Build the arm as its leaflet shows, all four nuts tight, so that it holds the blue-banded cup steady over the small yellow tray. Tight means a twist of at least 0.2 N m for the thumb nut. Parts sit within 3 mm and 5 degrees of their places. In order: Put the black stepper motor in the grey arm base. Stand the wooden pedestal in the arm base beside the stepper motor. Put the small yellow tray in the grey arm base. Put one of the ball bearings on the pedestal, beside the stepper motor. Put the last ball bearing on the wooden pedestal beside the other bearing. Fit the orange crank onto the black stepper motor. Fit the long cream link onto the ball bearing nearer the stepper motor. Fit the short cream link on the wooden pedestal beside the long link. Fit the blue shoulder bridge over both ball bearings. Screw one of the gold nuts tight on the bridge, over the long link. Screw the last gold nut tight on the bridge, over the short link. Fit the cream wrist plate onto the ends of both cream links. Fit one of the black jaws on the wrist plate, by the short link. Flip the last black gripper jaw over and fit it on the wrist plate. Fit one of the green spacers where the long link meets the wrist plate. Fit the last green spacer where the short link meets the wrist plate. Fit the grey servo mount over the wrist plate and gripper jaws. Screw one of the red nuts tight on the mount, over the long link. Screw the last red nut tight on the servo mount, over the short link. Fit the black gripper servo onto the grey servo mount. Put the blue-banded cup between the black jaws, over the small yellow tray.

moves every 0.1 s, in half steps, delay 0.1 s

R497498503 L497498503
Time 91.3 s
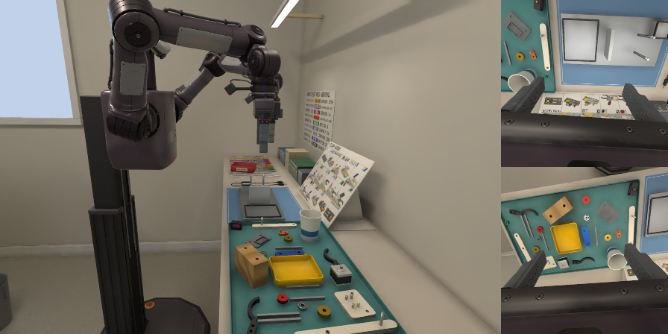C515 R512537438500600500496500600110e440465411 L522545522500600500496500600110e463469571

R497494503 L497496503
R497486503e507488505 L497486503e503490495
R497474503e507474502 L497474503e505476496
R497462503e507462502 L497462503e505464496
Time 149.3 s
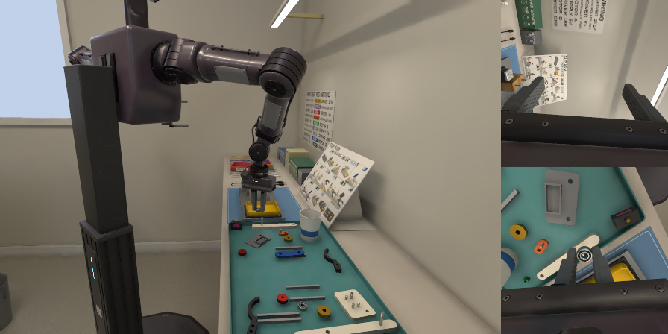C515 R512601484501600500409501542021e521489420 L421528613600500505500400500110e314467578

R487472605500464500500
R490474606500464500500
R490476606500462500500
R487476605500462500500
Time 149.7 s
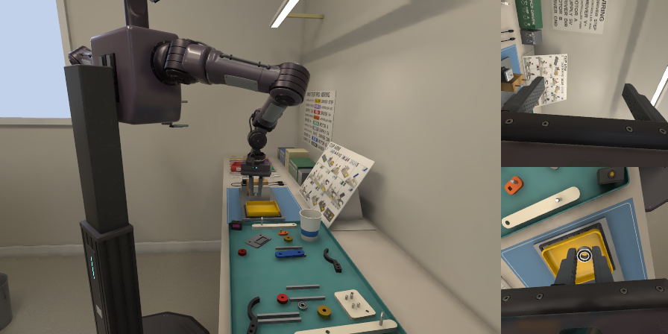C515 R509595510500600500401500512021e529495446 L421528613600500505500400500110e314467578

R487478605500464500500
R490480606502464499500e499498607
R490480606503462500500
R490480606501462502500
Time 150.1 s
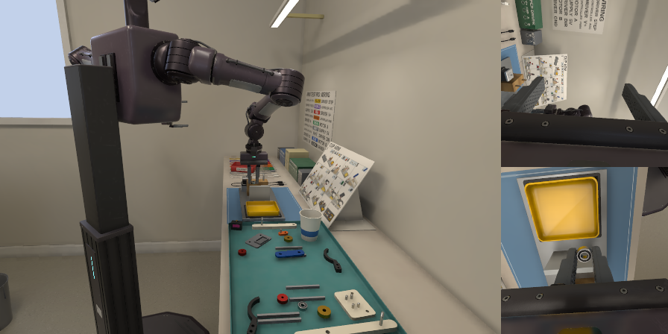C515 R507591534500600500401500483021e529496469 L421528613600500505500400500110e314467578

R489482604500464500500
R489484604502464499500
R490484606502462499500
R491486600502464499500
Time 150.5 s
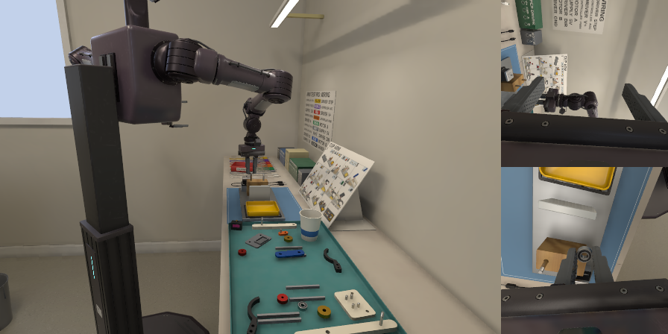C515 R504587558500600500410500456021e522494491 L421528613600500505500400501110e314467578

R493498577502472499500
R496510549502482499500
R499508521503490500500
R500502503
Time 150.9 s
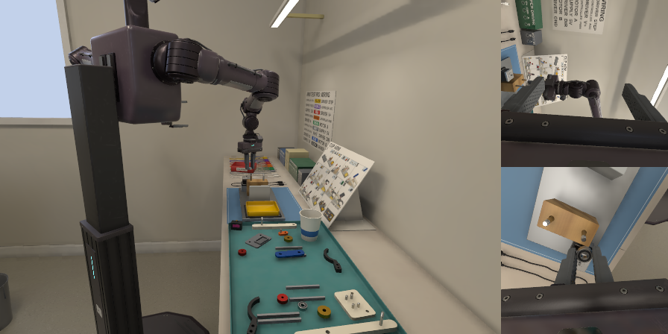C515 R503588571500600500418500443021e516494501 L421528613600500505500400501110e314467578

hold
hold
hold
hold
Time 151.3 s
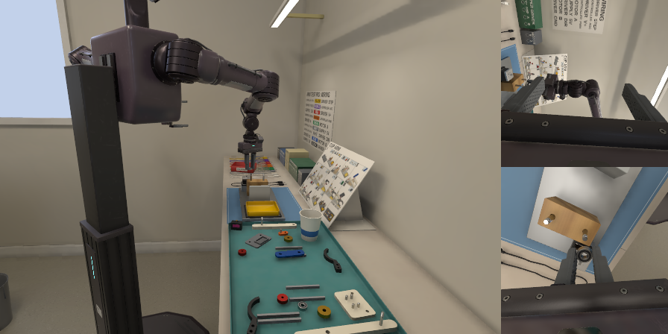C515 R503588571500600501418501442021e515494502 L421528613600500505500400500110e314467578

R504508486498500501500
R510516477
R509518480
R507514487
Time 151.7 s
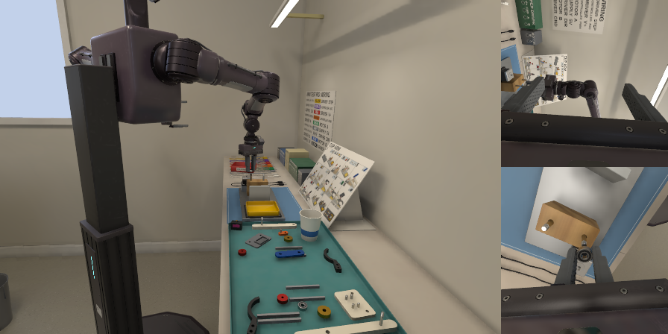C515 R504591568500600500418500442021e516495500 L421528613600500505500400501110e314467578

R502512493499500498500
R499510496
hold
hold
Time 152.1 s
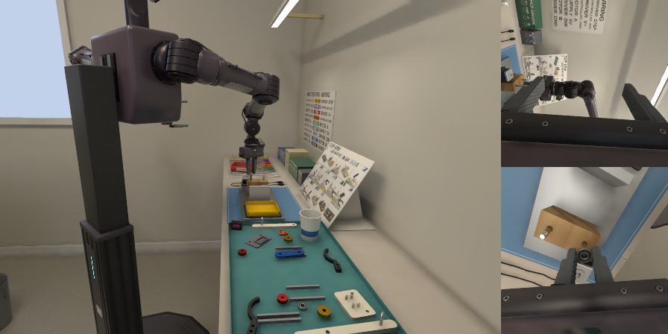C515 R505594567500600499418500442021e516497500 L421528613600500505500400500110e314467578

hold
hold
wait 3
R499496496
hold
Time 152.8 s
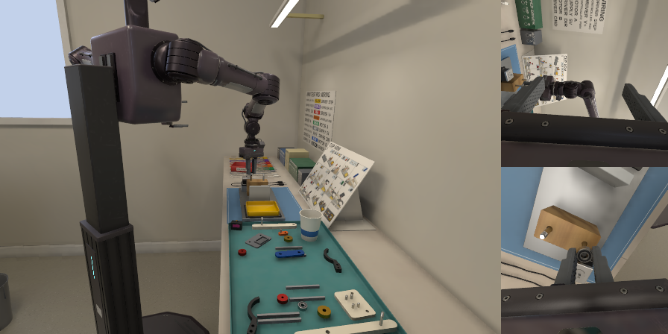C515 R505594567500600499418500442021e516497500 L421528613600500505500400500110e314467578

hold
hold
R499512496
R499524496e490508510
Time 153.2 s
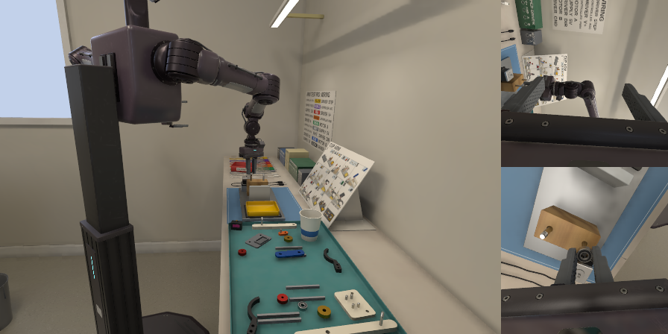C515 R505594567500600499418500442021e516497500 L421528613600500505500400500110e314467578

R500530497e489510512
R499528496
R499520496
R499512496
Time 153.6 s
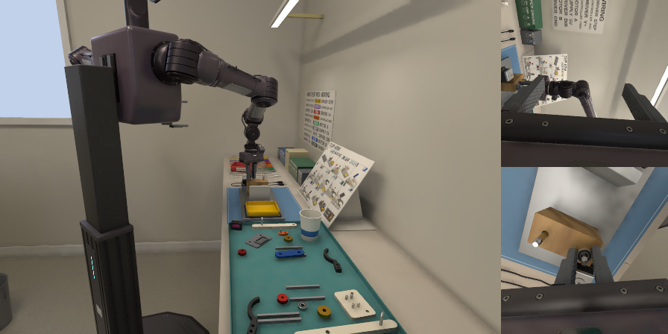C515 R505600567500600499418500442021e515499501 L421528613600500505500400501110e314467578

hold
hold
hold
R499498496498500501513
hold
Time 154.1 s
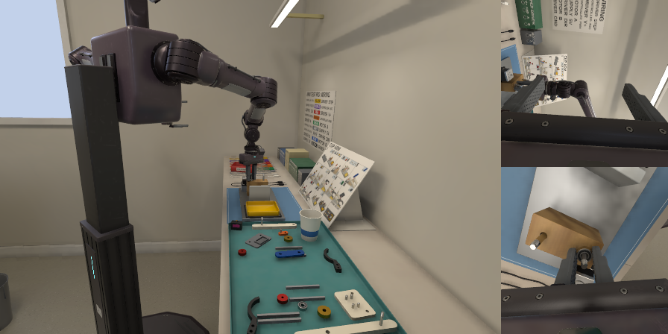C515 R505601567500600499418500442021e514500501 L421528613600500505500400500110e314467578

hold
hold
hold
hold
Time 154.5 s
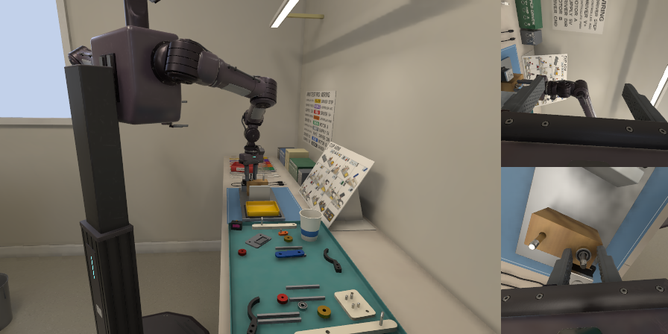C515 R504601567500600499418499442034e514500502 L421528613600500505500400500110e314467578

hold
R500500497
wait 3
R500482497
R500466497
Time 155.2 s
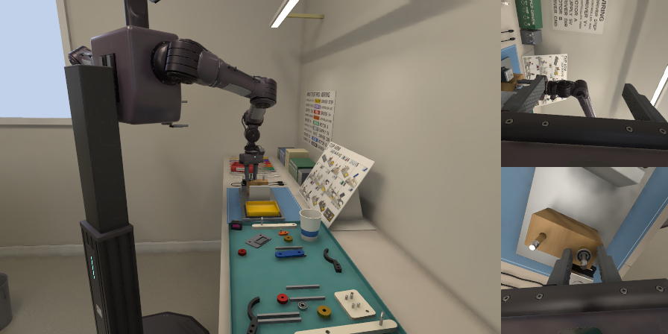C515 R505601567500600499418499442034e514500502 L421528613600500505500400500110e314467578

R500456497
R500454490501502502500
R505456468500504500500
R509466441500506500500
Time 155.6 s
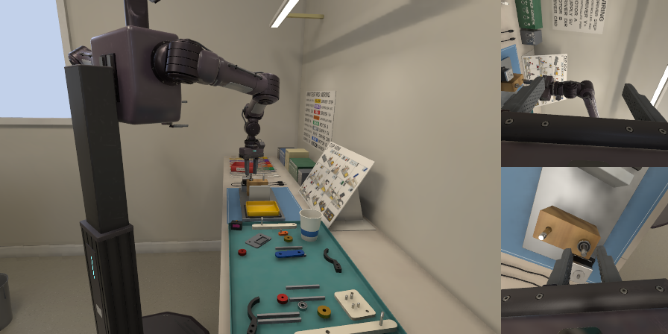C515 R505593567500600499418499443034e517496500 L421528613600500505500400500110e314467578

R515484416500510500500
R516500399500512500500e539498417
R517508394501514502500e535494410
R517510394500514500500e528496408
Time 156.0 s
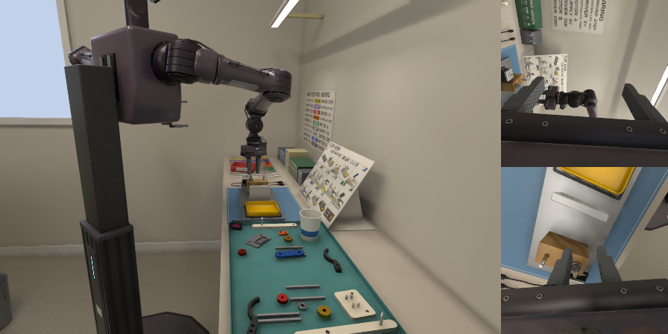C515 R508589550500600499414500449034e525494484 L421528613600500505500400500110e314467578

R517510394500512500500
R517508397500512500500
R515508395500512500500
R515510395500512500500
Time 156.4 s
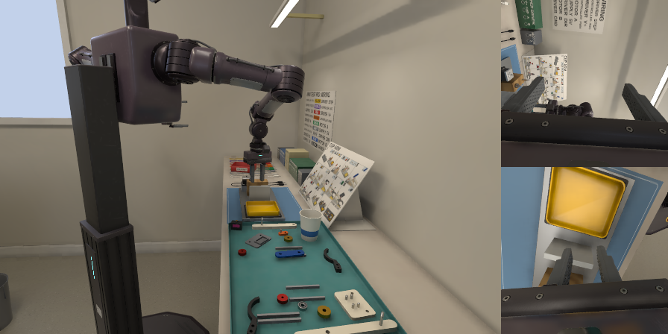C515 R512591528500600500409500457034e530493462 L421528613600500505500400500110e314467578

R517512394500514500500
R517512394498514501500
R517512394498512501500
R517512397500512500500
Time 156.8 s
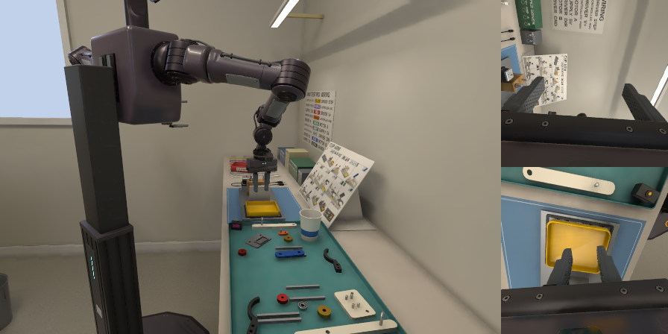C515 R516594502500600500405500468034e528491435 L421528613600500505500400500110e314467578

R517512397500512500500
R515514395500514500500
R517514397500514500500
R517514397500512500500
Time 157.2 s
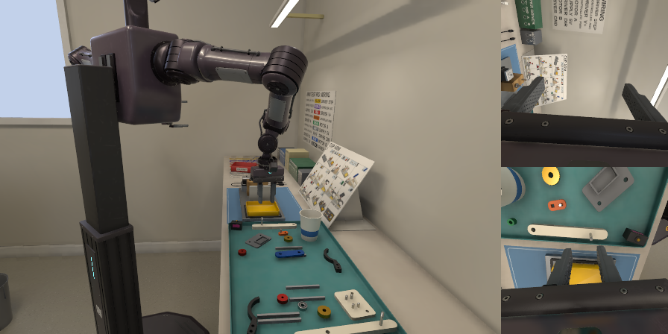C515 R519596482500600500403500476034e521487420 L421528613600500505500400500110e314467578

R517516397502512499500
R517516397502512499500
R515516398500514500500
R515516398500514500500e456478458
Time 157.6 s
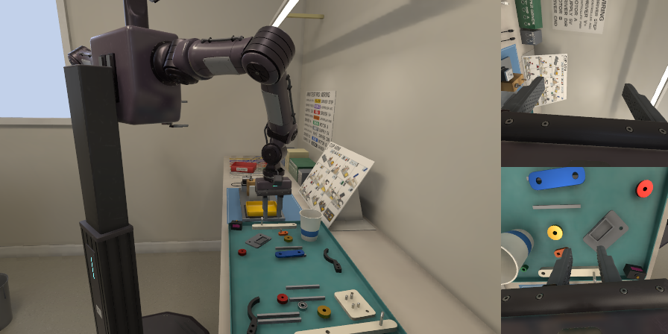C515 R523600460500600500401500485034e511480405 L421527613600500505500400500110e314467578

R517518397500512500500
R515518398500512500500
R515520398500512500500
R515520398502512499500
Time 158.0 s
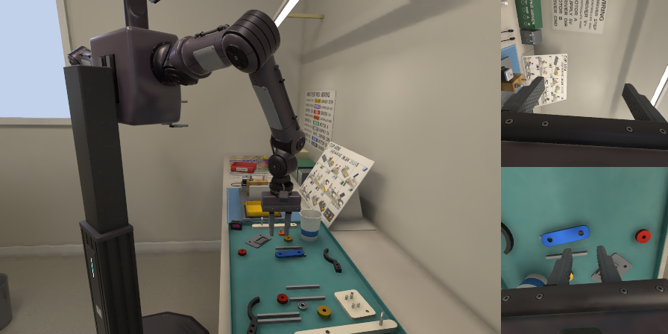C515 R527604437500600500400500495034e502476398 L421527613600500505500400500110e314467578

R515520398502514499500e482494487
R515520398500514500500
R516520399500512500500
R515520398500512500500
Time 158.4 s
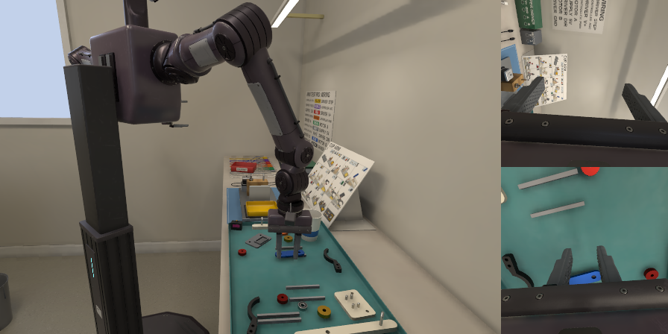C515 R531609415500600501400500505034e499474395 L421527613600500505500400500110e314467578

R516518399500512500500
R515518403500512500500e525508518
R511520424499510498500e532512523
R505520449499506498500e529516523
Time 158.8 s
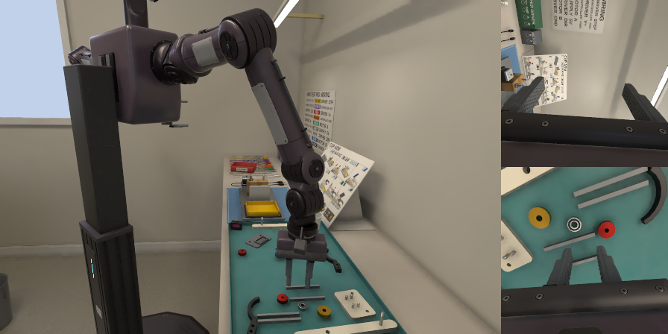C515 R535613393500600501401499514034e502475398 L421528613600500505500400500110e315467578

R502510478e516508513
R497502493500502500500
R497498500
hold
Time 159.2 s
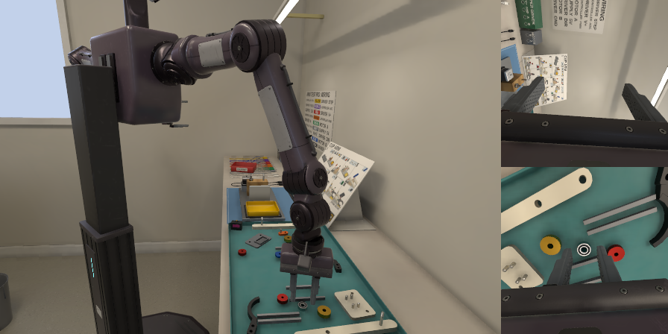C515 R536616386500600501402500518034e506477401 L422527613600500505500400500110e314467578

hold
hold
R498500501
R497500503
hold
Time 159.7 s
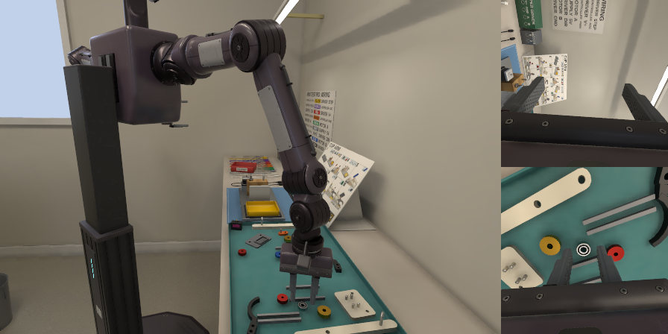C515 R536616387500600501402500518034e506477401 L422527613600500505500400500110e314467578

hold
hold
R500512500
R502524499500498500500
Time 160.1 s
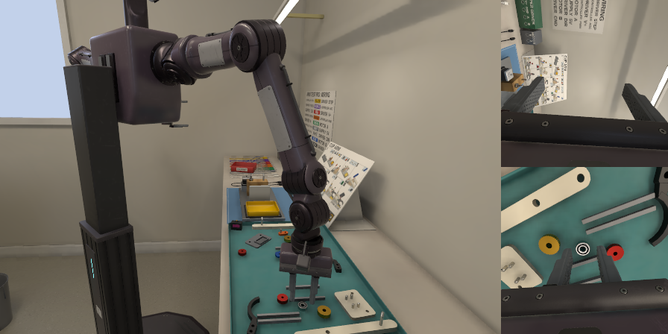C515 R536616387500600501402500518034e506477401 L421527613600500505500400500110e314467578

R502522499
R500516500
R499508498499500498500
hold
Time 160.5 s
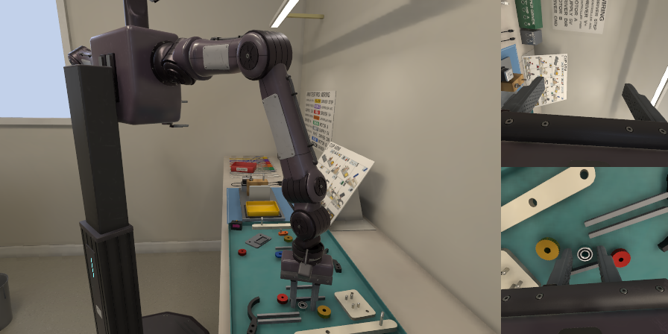C515 R536621387500600501401500517034e510481404 L422527613600500505500400500110e314467578

hold
R497498500500500500493
hold
hold
